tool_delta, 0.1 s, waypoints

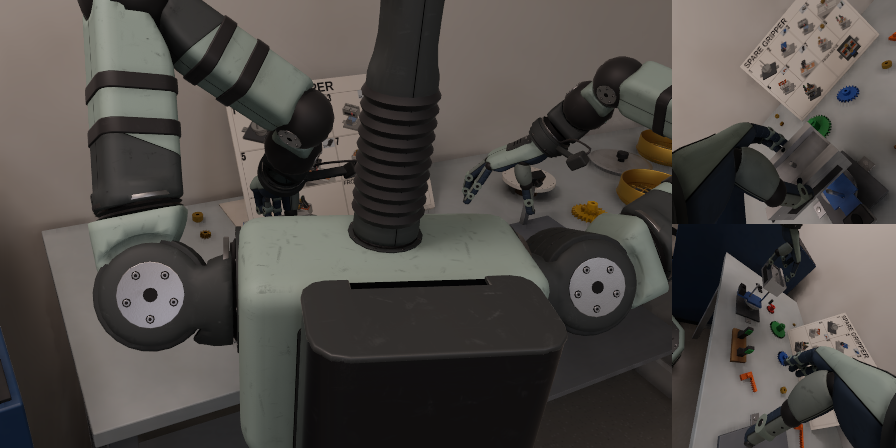R 291 502 950, 0 100 0, -95 0 30, 81, tips 13 -10 103, 18 89 104, 3 90 105, -11 90 102. L -49 513 860, 8 100 4, 44 0 -90, 53, tips 13 -6 105, 20 -72 105, 5 -72 105, -9 -36 46. Base. Camera 1520, 3 51 86, 100 -6 0

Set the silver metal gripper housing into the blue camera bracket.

R500500500500500500500 L497500512500500500486t502481498i499510499m500510498r500500500 B500500500
